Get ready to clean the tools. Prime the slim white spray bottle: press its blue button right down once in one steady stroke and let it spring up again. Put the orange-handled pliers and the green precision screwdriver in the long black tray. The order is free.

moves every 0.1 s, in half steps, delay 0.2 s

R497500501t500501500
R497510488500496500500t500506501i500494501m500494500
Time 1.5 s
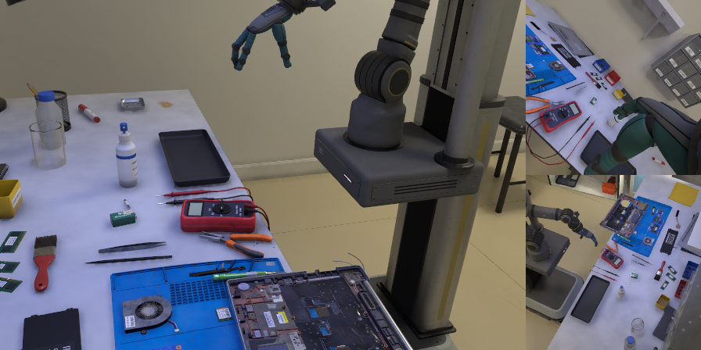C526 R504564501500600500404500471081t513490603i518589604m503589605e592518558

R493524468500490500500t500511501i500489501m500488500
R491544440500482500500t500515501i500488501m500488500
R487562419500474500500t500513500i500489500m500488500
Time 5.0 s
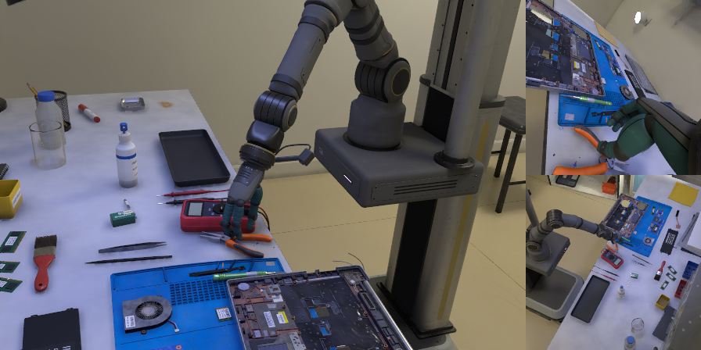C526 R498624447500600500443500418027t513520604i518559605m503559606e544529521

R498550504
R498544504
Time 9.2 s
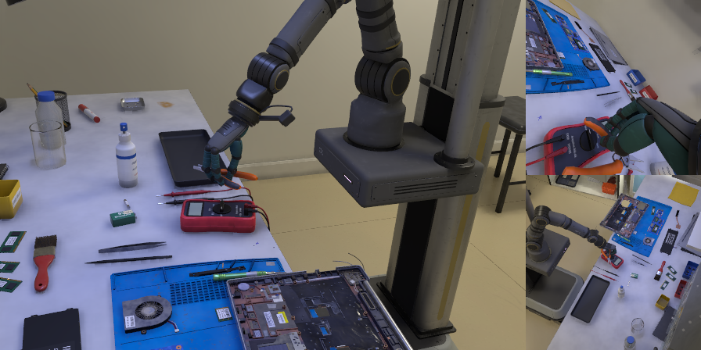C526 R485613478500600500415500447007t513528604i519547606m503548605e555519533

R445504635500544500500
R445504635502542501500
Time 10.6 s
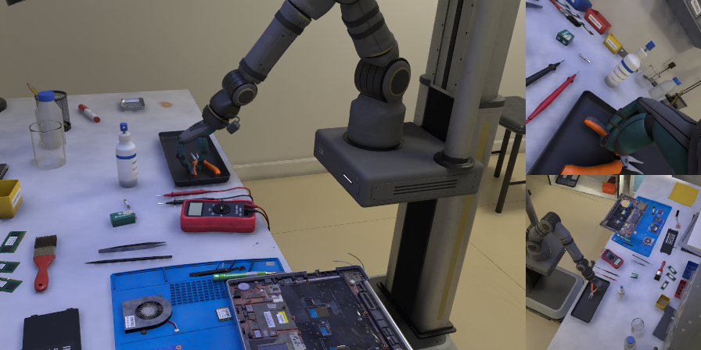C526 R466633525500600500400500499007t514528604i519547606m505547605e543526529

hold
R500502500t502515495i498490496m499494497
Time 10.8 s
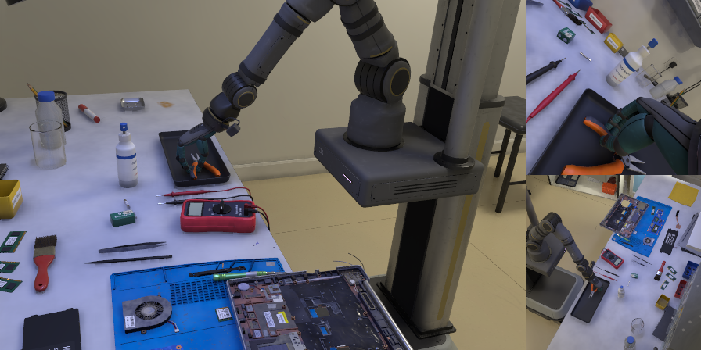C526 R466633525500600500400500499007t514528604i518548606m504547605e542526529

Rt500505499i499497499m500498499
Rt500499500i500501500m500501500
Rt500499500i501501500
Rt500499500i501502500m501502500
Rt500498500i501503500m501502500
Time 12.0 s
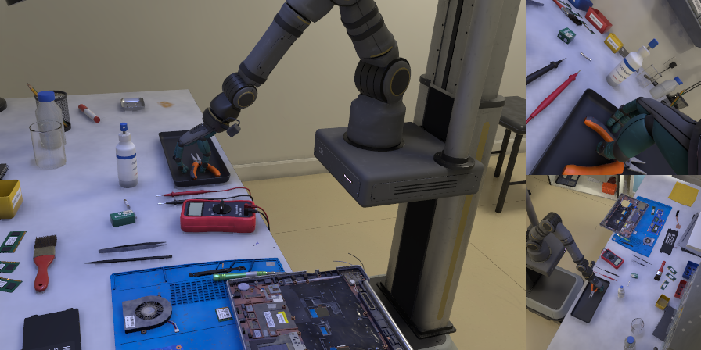C526 R466633525500600500400500499031t513516604i518561605m504558605e542527529

Rt500505501i501497501
hold
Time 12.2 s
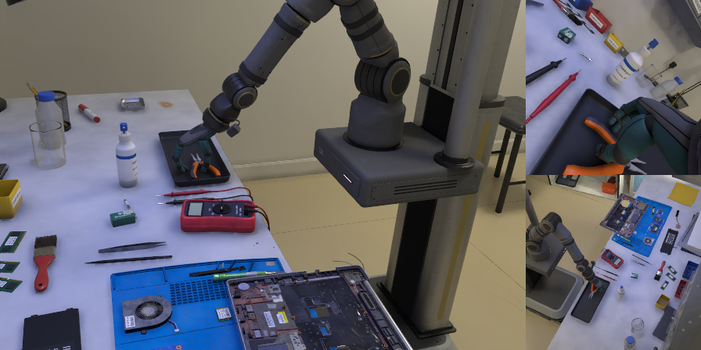C526 R466633525500600500400500499032t513516604i517562604m503558605e542527529

Ri500497500
Rt500506499m500498500
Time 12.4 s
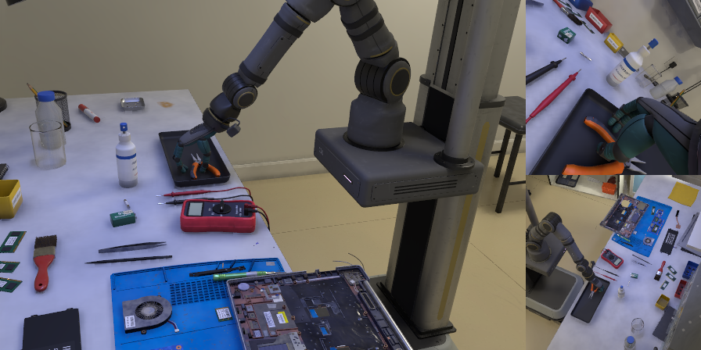C526 R466633525500600500400500499028t513519605i518560605m503558605e542526529

R497490501t501513497i499493499m500496499
R497476501t500501500i500499501m501500500
R498458499m500501500
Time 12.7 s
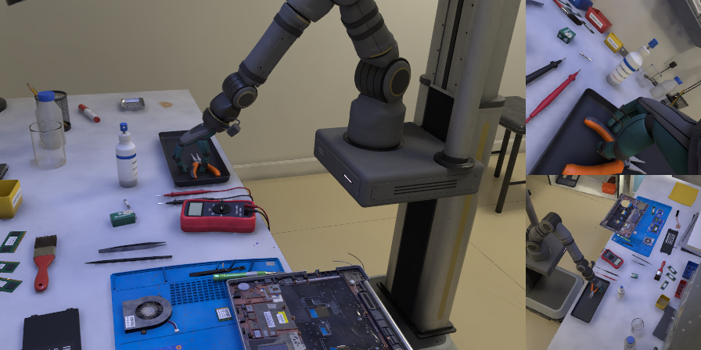C526 R466633525500600500400500499024t513521604i518558605m503558605e543526529

R500446500
R500442500
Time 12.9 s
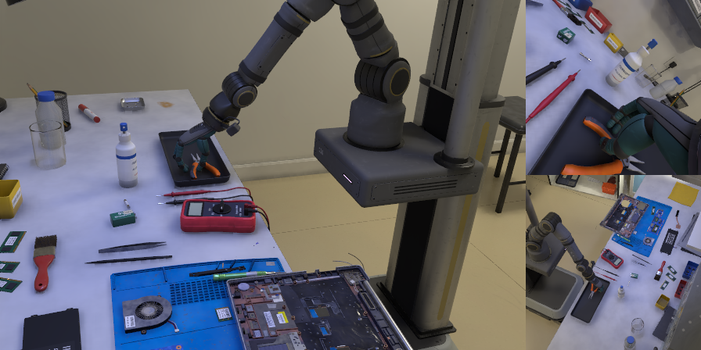C526 R466631525500600500400500499019t513525604i517556605m504556605e544525530

R499444502
R499460502
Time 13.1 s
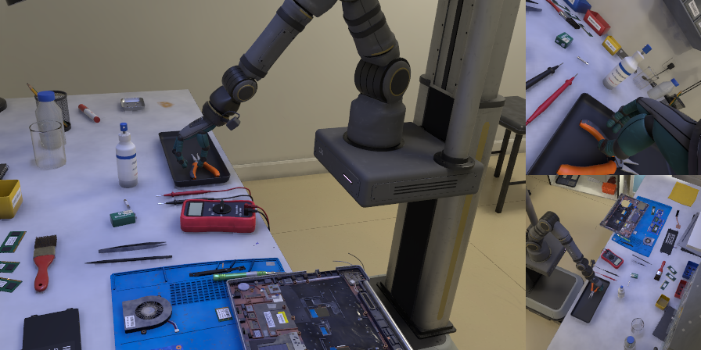C526 R466627525500600500400500499024t513521605i518558606m503558605e547523532

Ri500500499
hold
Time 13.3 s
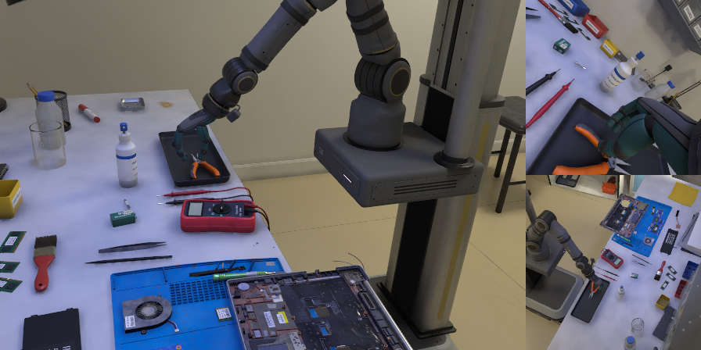C526 R466623525500600500400500499024t513521605i518558606m503558605e549522534

R500498500
Ri500501500
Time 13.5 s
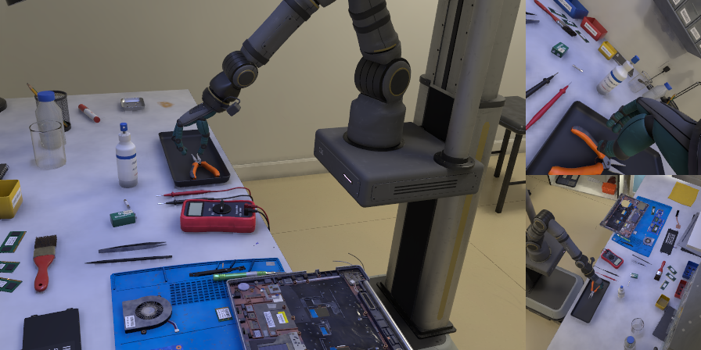C526 R466621525500600500400500499024t513521605i518557605m503558605e549521535

hold
Rt500499500i500502501
Rt500493501i499509502m500494497
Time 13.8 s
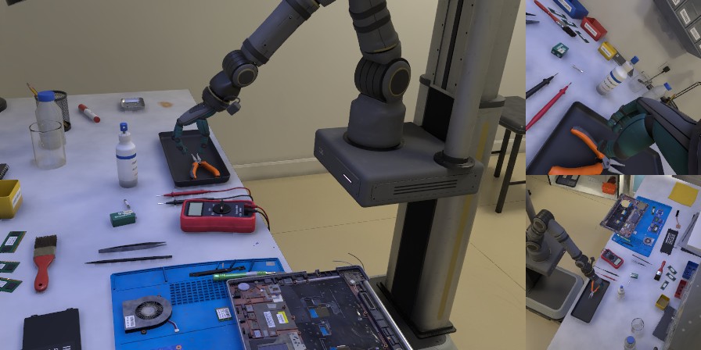C526 R466621525500600500400500499025t513521605i518558605m503558605e550521535

Rt500482501i498520501m501482481
Rt500474500i496526499m502480468
Rt500475498i496522497m502487466
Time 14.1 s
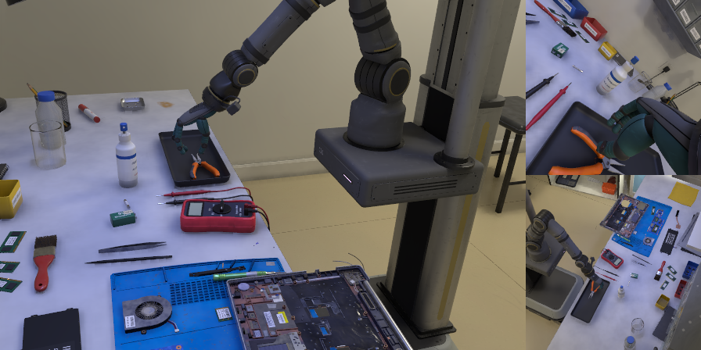C526 R466621525500600500400500499032t513514606i517567607m503550600e550521535

Rm501497478
Rm500499490
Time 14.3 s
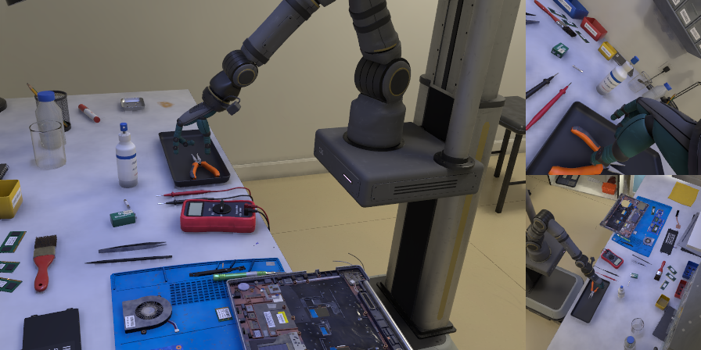C526 R466621525500600500400500499051t513497605i514584606m505537575e550521535

Rm500499495
Rm500499496
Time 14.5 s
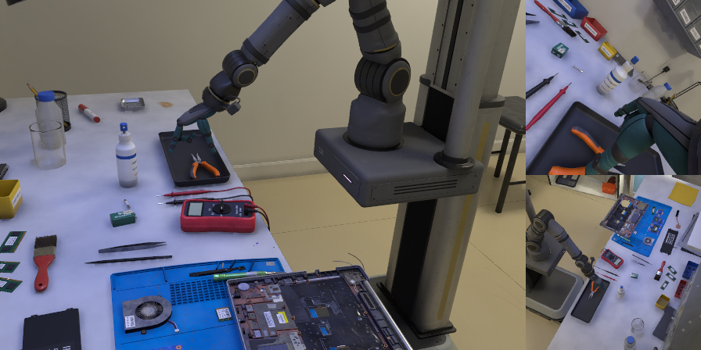C526 R466621525500600500400500499060t513491604i513588604m505537566e550521535

R500488496500494500500t500508500i499495501
R502466486498482499500t500512497i499490498
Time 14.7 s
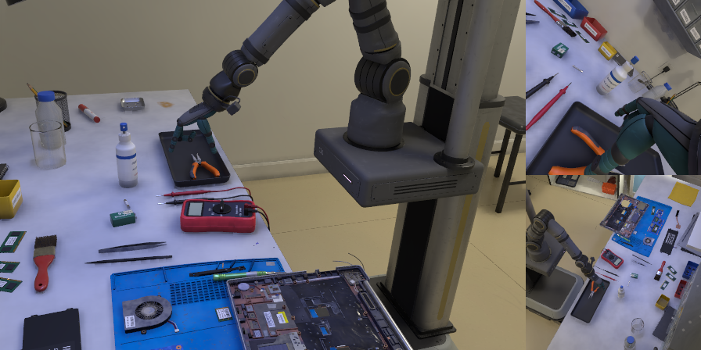C526 R466621525500600500400500499060t513490603i513589604m505537564e550521535

R507448466500468500500t500515490i500489495
R511446439499458502500t500513487i500488488
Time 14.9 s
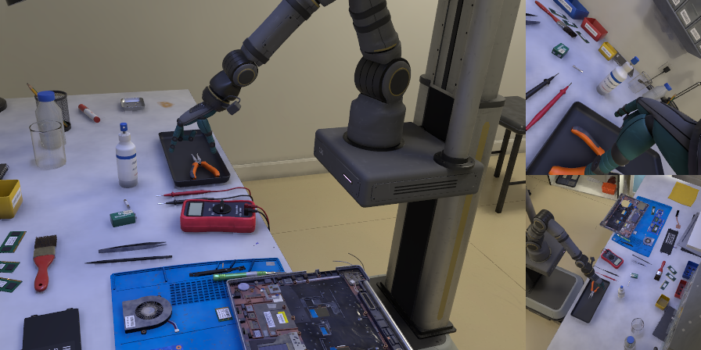C526 R466620524500600500400500496051t513497604i512583605m505537563e550521536

R518458416499452502500t500511489i500489488
R521474399500450500500t501511494i501490492
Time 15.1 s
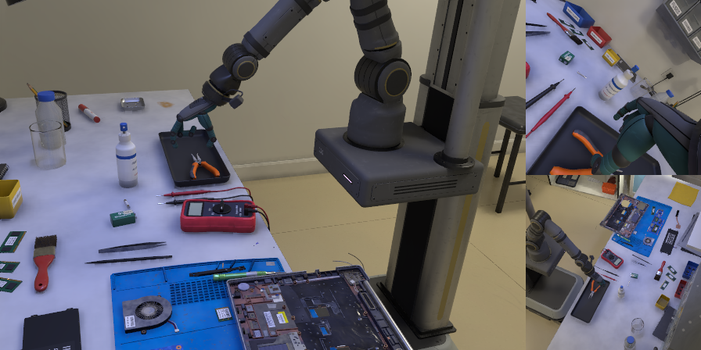C526 R467615521500600500401500486037t513506596i513575599m505536562e552519541

R522486393500450500500t501511498i501490497
R523494391500450500500t501511500i501490500
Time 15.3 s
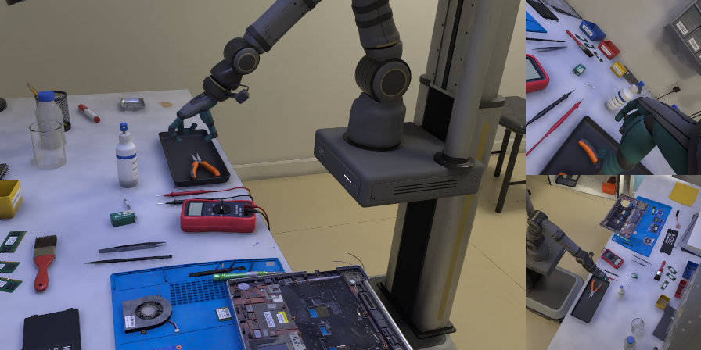C526 R468613513500600500404500473028t513512591i513568592m505536562e553519542

R523498389498450499500t500503500i500498499
R523500391498450499500t500504498i501494497m500500498
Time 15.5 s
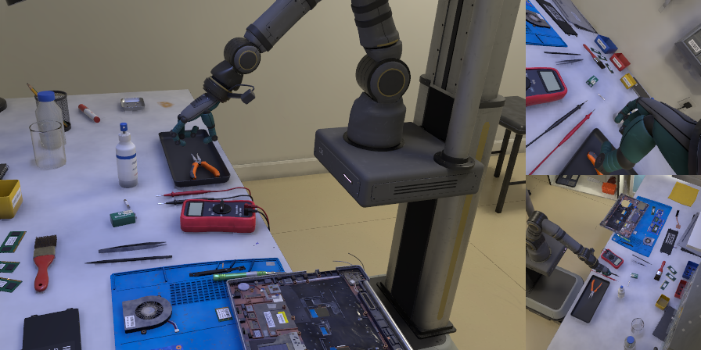C526 R470612505499600501409500460018t514518591i514562592m505536562e552519543

R523498391498450499500t500497500i501496500m500501500
R523500391498450499500t500499500m500500501
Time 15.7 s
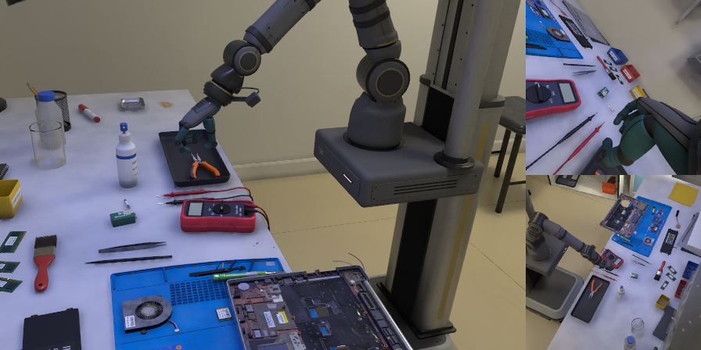C526 R472612496500600501415500448016t514520590i514560591m505537562e550520543

R523500391498450499500t500501501m500500501
R521500390498448499500t501503500
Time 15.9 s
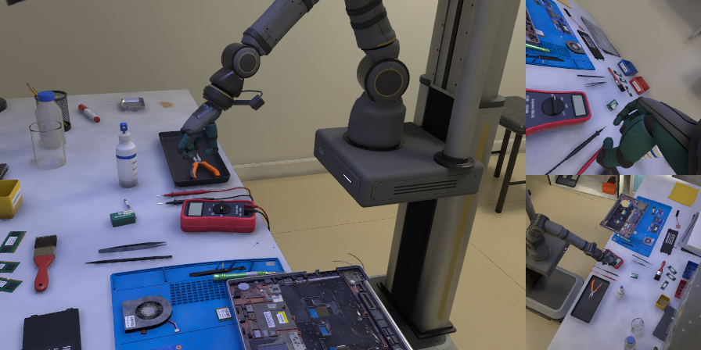C526 R474612488500600501423500436015t514519590i515557591m505537562e547521543

R523500391498448499500t501505499i501494498m500500499
R523498391500448500500t500501500i499500500m500500499
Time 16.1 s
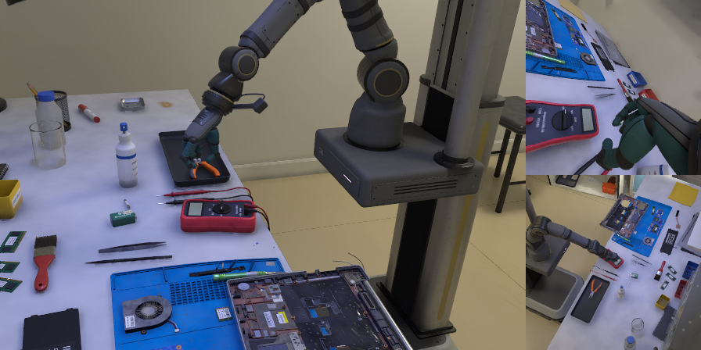C526 R476612479500600500432500426013t514521591i515556592m505537563e543523542

R523498391498450499500t500503499i500497499
R523498391500450500500t500500501i499503501m500500501
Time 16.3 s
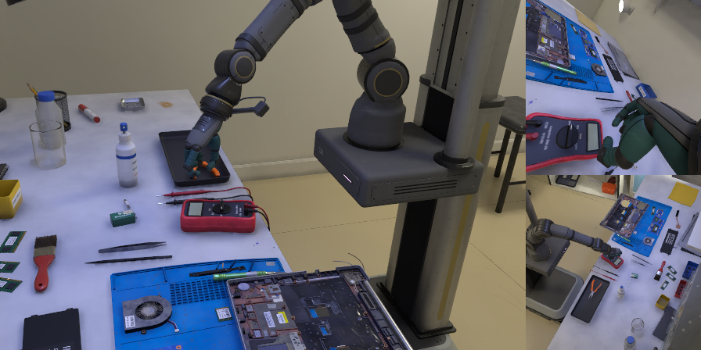C526 R478612470500600500444501417009t514523590i515553591m505537562e539526541

R523500391498450499500m500500501
R522500393497450501500
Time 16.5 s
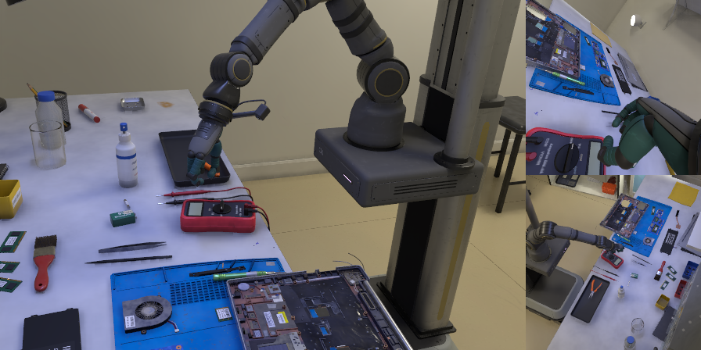C526 R480612462500600501456501410009t514524590i515554591m505537562e535529539

R522502393497450501500t500499500
R522504393497450501500
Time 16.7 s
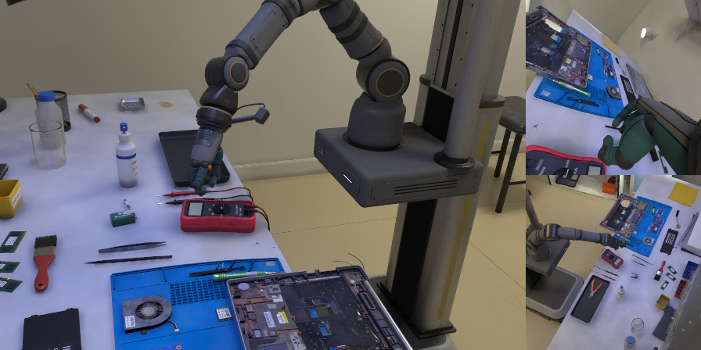C526 R482612453500600501468501405010t514523591i514556592m505537563e530533536

R524512394500450500500
R523522396500450500500
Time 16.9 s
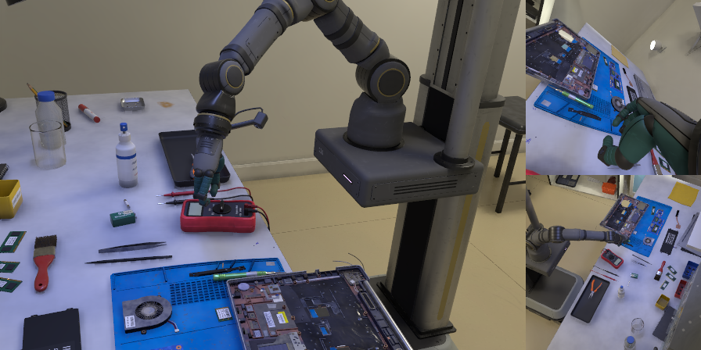C526 R484612444500600500482500402011t514523591i514556592m505537563e527538532

R521540408500454500500
R517560426498462499500
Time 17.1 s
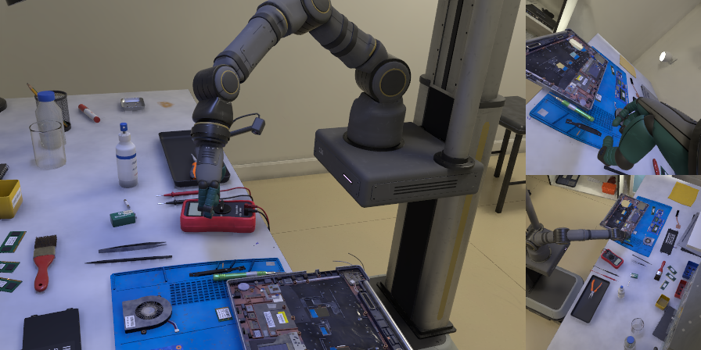C526 R486613436500600501495501400011t514523591i514556592m505537563e524545526

R510570450497474501500
R507566472
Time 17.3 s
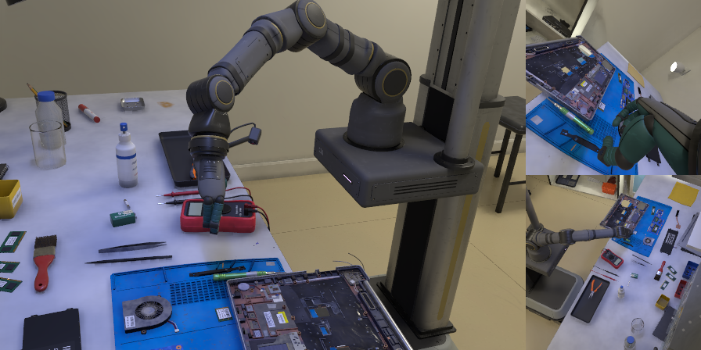C526 R487617429500600501507501400011t514523591i514556592m505537563e522553520

R502552487499494502500
R499532497
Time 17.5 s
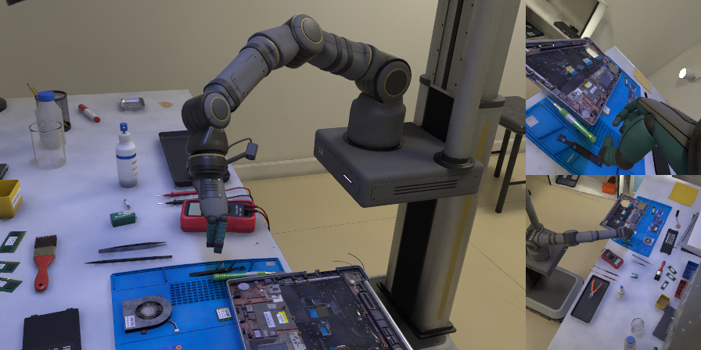C526 R488623426500600500513500401011t514523591i514556592m505537563e521558517

R500516500
hold
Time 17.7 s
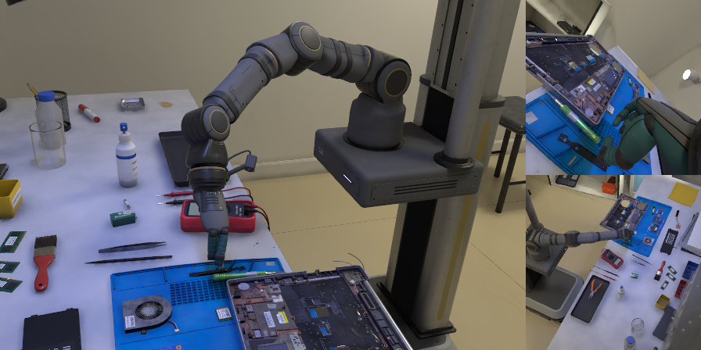C526 R488627425500600500514500401011t514523591i514556592m505537563e521560516

hold
hold
